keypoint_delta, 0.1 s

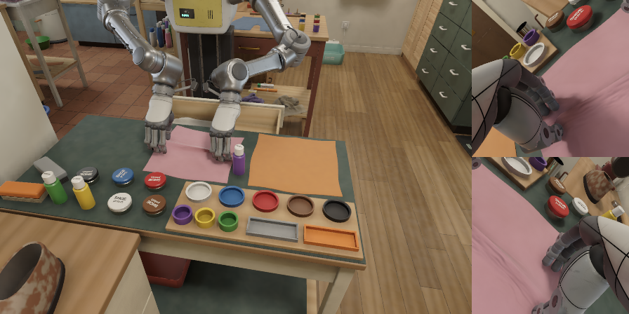R -221 560 754, -8 100 -2, -16 -3 -99, 53, tips 11 5 133, 25 74 135, 7 75 135, -11 74 132. L -40 560 713, 5 100 -6, 26 4 97, 20, tips 16 -35 133, 25 -70 134, 7 -73 134, -11 -70 131. Base. Camera 1376, 0 63 78, 100 0 0

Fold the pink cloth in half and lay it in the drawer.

R499503497494500464505501532t503533496i499487496m500495497r500497500 L500502497496500486503501513t501488496i499507499m500504500r500501500 B500500500
